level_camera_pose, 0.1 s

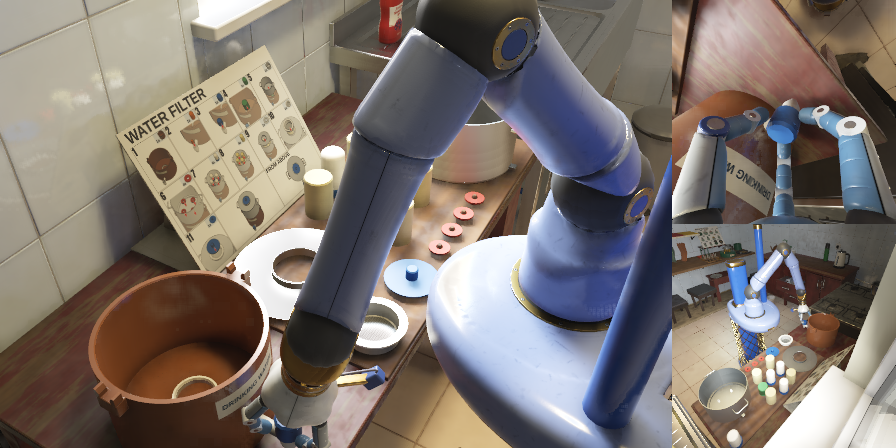R -71 728 504, -21 95 23, -31 16 -94, 41, tips 0 -28 147, 24 14 146, -25 14 146. Base. Camera 805, -1 62 79, 100 1 0
R482682376479595523469516406041t500500500i500500500m500500500 B500500500

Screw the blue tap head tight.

R482682376476595520483516403041
